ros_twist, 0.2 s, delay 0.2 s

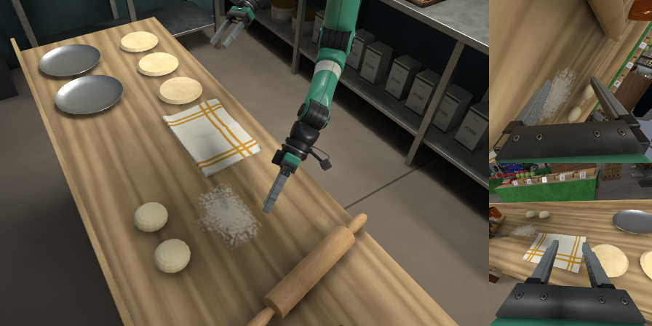R 146 -146 208, 86 32 -41, 24 -94 -22, 48. L 309 376 65, 69 26 -68, 45 58 68, 80. Base. Camera 665 839 825, -36 -59 -72, -85 53 0

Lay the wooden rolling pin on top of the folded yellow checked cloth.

right_twist: {linear: {x: 0.000, y: 0.000, z: 0.000}, angular: {x: 0.00, y: 0.00, z: 0.00}}
right_gripper: {position: 0.048}
left_twist: {linear: {x: -0.021, y: 0.240, z: 0.068}, angular: {x: -0.85, y: -0.30, z: 0.95}}
left_gripper: {position: 0.080}
cmd_vel: {linear: {x: 0.000, y: 0.000}, angular: {z: 0.00}}
